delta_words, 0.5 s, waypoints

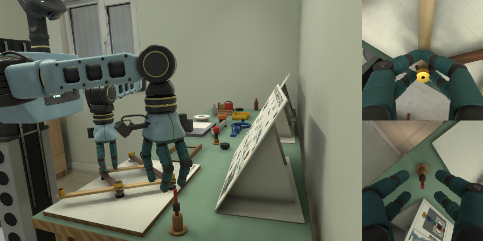R -42 212 485, 0 100 0, -54 0 84, 35, tips 19 -26 131, 19 26 131, -19 26 131, -19 -27 131. L -238 282 760, 0 100 0, 27 0 -96, 0, tips 18 4 131, 19 -7 131, -19 -16 131, -19 17 131. Base. Camera 326, -1 20 98, 100 5 0

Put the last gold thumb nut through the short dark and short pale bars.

R right 0 close 1i500500500m500500500r500500500 L down 1 near 8 cw 25t500490495i500515492m500516494r500484494 B500500500
